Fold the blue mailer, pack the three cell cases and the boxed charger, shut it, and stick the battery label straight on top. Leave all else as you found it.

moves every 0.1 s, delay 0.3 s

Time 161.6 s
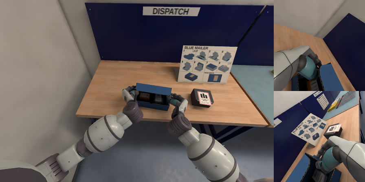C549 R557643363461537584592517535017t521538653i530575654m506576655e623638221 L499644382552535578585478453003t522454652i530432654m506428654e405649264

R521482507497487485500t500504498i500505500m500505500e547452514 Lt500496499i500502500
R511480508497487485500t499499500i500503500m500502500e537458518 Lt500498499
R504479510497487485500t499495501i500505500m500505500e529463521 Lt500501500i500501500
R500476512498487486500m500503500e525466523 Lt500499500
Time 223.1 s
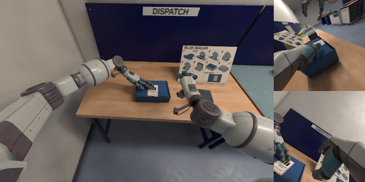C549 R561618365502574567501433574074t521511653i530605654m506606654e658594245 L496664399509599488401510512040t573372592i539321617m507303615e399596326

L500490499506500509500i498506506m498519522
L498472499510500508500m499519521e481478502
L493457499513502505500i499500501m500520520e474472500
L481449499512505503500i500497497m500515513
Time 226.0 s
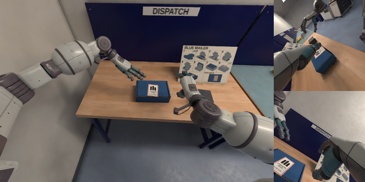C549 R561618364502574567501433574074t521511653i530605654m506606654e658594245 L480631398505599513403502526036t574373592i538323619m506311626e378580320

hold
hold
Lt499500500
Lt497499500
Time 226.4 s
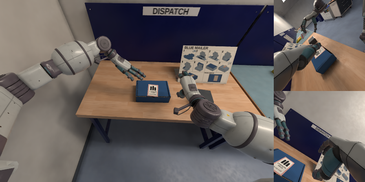C549 R561618364502574567501433574074t521511653i530605654m506606654e658594245 L480631398505599513403502526035t574372592i538323619m506311626e378580320

done
